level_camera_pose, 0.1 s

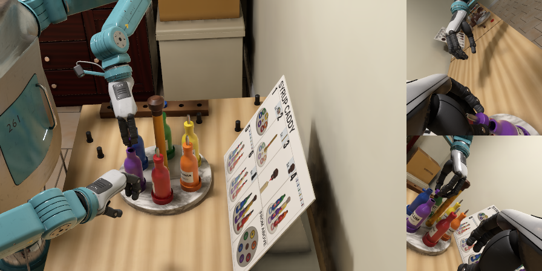R -194 833 790, 24 91 33, 55 -41 73, 30, tips 15 24 124, 24 69 125, 6 69 125. L -210 838 1012, 4 100 -2, -35 4 94, 16, tips 16 -30 124, 24 -61 125, 7 -61 125. Base. Camera 1026, -2 64 77, 100 4 0
R451708448524591533555459573030t500500500i500500500m500500500 L447709503504600498465504594016t500500500i500500500m500500500 B500500500

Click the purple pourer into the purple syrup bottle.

R452708448i500499500m500499500 L447710503505600498466504594001t501482494i498509497m500509496
